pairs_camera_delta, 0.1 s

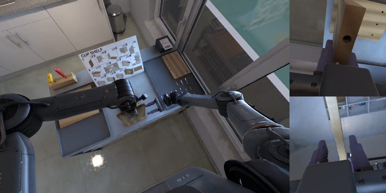R 18 88 833, -92 37 -13, 40 87 -30, 42. L -74 89 705, 0 33 95, -39 -87 30, 20. Base. Camera 964, 0 -33 -94

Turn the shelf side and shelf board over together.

R: position x=-25 y=+8 z=-19 rotation rx=-0.1 ry=+0.0 rz=+0.0 grip=+1 | L: position x=-1 y=+11 z=+14 rotation rx=-0.2 ry=+0.0 rz=+0.0 grip=-20 | base forward=+0 left=+0 turn_left=+0.0
